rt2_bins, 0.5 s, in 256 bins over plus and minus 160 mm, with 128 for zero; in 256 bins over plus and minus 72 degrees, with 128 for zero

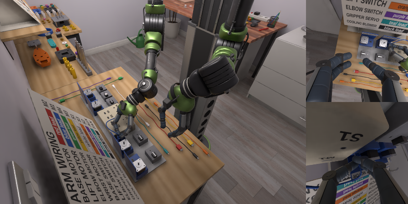R 502 103 867, 67 53 -52, -54 83 14, 0, tips 0 -5 142, 12 -2 143, -12 15 148. L 406 295 1040, 38 6 -92, 9 -100 -3, 26, tips 0 22 145, 12 -20 146, -12 -20 146. Base. Camera 663 546 1502, -43 -57 -70, -81 59 2

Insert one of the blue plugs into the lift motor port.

0 128 126 123 128 128 128 255 128 128 128 128 128 128 128 128 128 128 128 128 128 128 128 202 128 128 128 128 128 128 128 128 128 128 128 128
